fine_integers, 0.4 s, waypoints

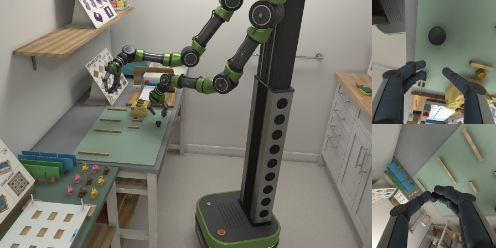R 748 -189 237, 32 41 -85, -71 -48 -51, 8, tips 0 -14 146, 12 9 145, -12 15 147. L 479 -204 71, -9 -23 -97, 98 -19 -5, 32, tips 0 25 145, 12 -24 147, -12 -24 147. Base. Camera 772 1613 949, -22 -86 -46, -97 23 3
74755,-18857,23716,-23202,11651,-1451,817,0,-1354,14562,1151,881,14505,-1151,1465,14724,47882,-20418,7053,23109,19231,-3334,3206,0,2522,14529,1151,-2394,14658,-1151,-2394,14658,0,0,0

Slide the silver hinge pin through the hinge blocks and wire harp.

74745,-18841,23726,-23221,11660,-1435,0,0,-1202,14526,1152,1116,14572,-1152,1030,14614,43527,-26282,7239,24241,17436,-3646,3232,0,2548,14535,1152,-2446,14631,-1152,-2446,14631,-10,-16,0
